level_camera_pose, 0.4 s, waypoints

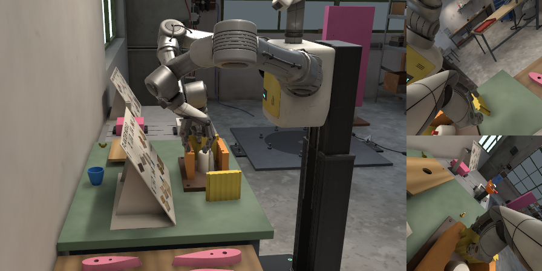R -13 521 1553, 18 98 1, -10 0 99, 18, tips 16 32 134, 27 66 136, 7 66 135, -11 46 60. L -16 446 1234, 0 100 0, -100 0 -10, 35, tips 14 -25 134, 26 -76 136, 7 -76 135, -11 -43 71. Base. Camera 1448, 0 31 95, 100 -1 0
R497630638518598501490500599018t500500500i500500500m500500500r500500500 L496612558500600500400500490035t500500500i500500500m500500500r500500500 B500500500

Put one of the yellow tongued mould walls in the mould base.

R497636638517599501490501599004t503531488i496484495m499486493r500499500 L496611559499600500400499490035
